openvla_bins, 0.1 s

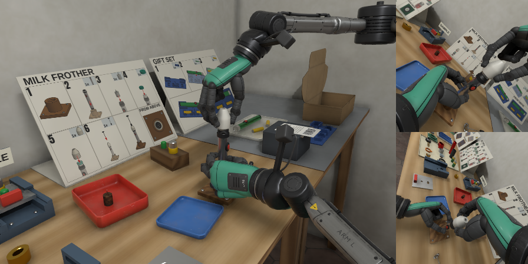R 53 -28 661, 0 94 34, -95 11 -30, 24, tips 15 25 124, 24 63 126, 6 64 125, -10 43 56, -22 42 51. L 54 62 688, -6 -17 98, 100 -4 5, 17, tips 15 -28 124, 24 -60 126, 6 -61 125, -10 -43 56, -22 -41 51. Base. Camera 383, -2 -94 -34

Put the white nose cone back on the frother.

128 129 129 128 128 128 24 128 128 128 128 128 128 128 128 128 128 128 128 128 128 128 128 128 128 128 128 128 4 128 128 128 128 128 128 128 128 128 128 128 128 128 128 128 128 128 128
